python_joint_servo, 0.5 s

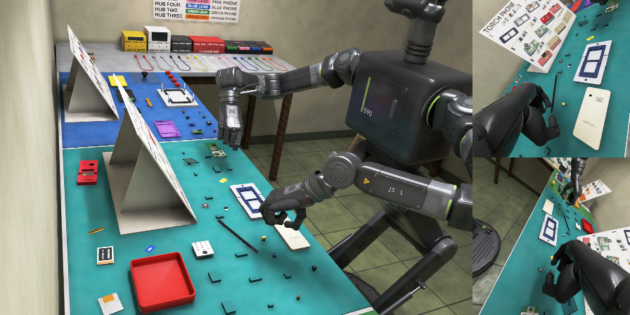R joints 40 52 -33 107 89 -80 -41, 423 -220 71, 0 0 -100, 22 97 0, 8, tips 17 30 106, 18 62 107, 6 43 74, -10 40 66, -21 39 59. L joints 76 58 -84 114 67 -51 21, 464 173 67, 0 0 -100, -77 64 0, 9, tips 17 -30 106, 18 -64 107, 6 -43 74, -10 -40 66, -21 -39 60. Torso joints 280. Base. Camera 908 790 634, -39 -79 -47, -92 39 12
right.servo_j([0.706, 0.915, -0.567, 1.866, 1.546, -1.390, -0.709])
right.gripper.move(0.008)
right.move_thumb(0.017, 0.030, 0.106)
right.move_index(0.018, 0.062, 0.107)
right.move_middle(0.006, 0.043, 0.074)
right.move_ring(-0.010, 0.040, 0.066)
right.move_little(-0.021, 0.039, 0.059)
left.servo_j([1.330, 1.014, -1.457, 1.992, 1.161, -0.894, 0.362])
left.gripper.move(0.009)
left.move_thumb(0.017, -0.030, 0.106)
left.move_index(0.018, -0.064, 0.107)
left.move_middle(0.006, -0.043, 0.074)
left.move_ring(-0.010, -0.040, 0.066)
left.move_little(-0.021, -0.039, 0.060)
torso.move(0.280)
base.move(0.000, 0.000, 0.000)

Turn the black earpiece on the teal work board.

right.servo_j([0.721, 0.887, -0.586, 1.838, 1.549, -1.409, -0.754])
right.move_thumb(0.017, 0.030, 0.107)
right.move_index(0.018, 0.063, 0.108)
right.move_middle(0.006, 0.043, 0.075)
left.servo_j([1.329, 1.056, -1.454, 1.954, 1.261, -0.861, 0.208])
left.gripper.move(0.011)
left.move_thumb(0.017, -0.028, 0.106)
left.move_index(0.017, -0.066, 0.107)
left.move_little(-0.021, -0.039, 0.059)
